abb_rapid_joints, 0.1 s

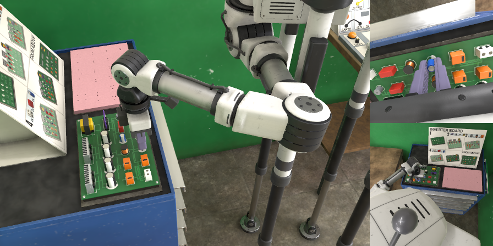R joints -110 94 81 132 -99 -94 -41, 494 245 1005, 0 0 -100, -32 95 0, 13. Torso joints 685. Base. Camera 308 914 1732, 8 -71 -70, -100 -10 -2
MoveAbsJ [-109.9,93.9,80.8,131.7,-99.2,-94.4,-41.3], vmax, fine, tool0;
g_MoveTo 12.6;
Set_torso [685.3];
Set_base [0.0,0.0,0.0];

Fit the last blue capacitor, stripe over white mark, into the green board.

MoveAbsJ [-110.0,93.6,81.4,131.8,-98.4,-94.2,-41.4], vmax, fine, tool0;
g_MoveTo 0.0;
Set_base [-0.1,0.1,0.0];
